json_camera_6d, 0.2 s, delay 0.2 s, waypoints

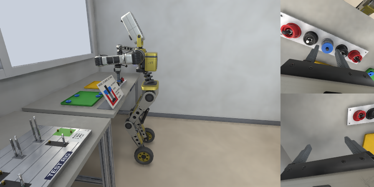R -247 -358 1796, 0 94 34, -5 34 -94, 110. L -230 -158 1539, 0 94 34, 4 34 -94, 54. Base. Camera 449, 0 -94 -34
{"right": {"position": [-0.247, -0.358, 1.796], "rotation": [0.999, 0.016, -0.044, -0.047, 0.340, -0.939], "gripper": 0.110}, "left": {"position": [-0.230, -0.158, 1.539], "rotation": [0.999, -0.009, 0.038, 0.039, 0.340, -0.940], "gripper": 0.054}, "base": [0.000, 0.000, 0.000]}

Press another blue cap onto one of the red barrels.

{"right": {"position": [-0.247, -0.358, 1.797], "rotation": [0.999, 0.017, -0.032, -0.036, 0.336, -0.941], "gripper": 0.110}, "left": {"position": [-0.230, -0.163, 1.537], "rotation": [0.999, -0.012, 0.042, 0.044, 0.342, -0.939], "gripper": 0.054}, "base": [-0.001, 0.000, 0.000]}
